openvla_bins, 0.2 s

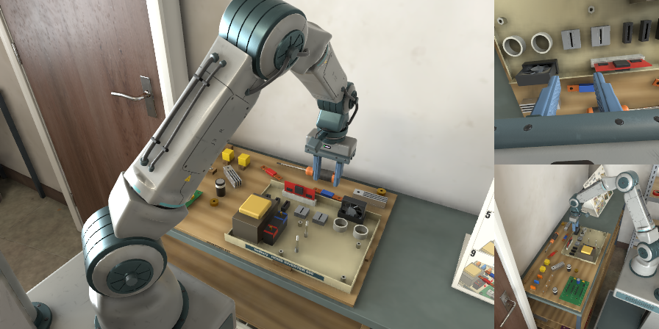R 201 34 940, 3 82 57, -85 -28 45, 42. Base. Camera 702, -2 -82 -57

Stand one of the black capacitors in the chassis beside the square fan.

93 122 137 127 129 130 97 128 128 128
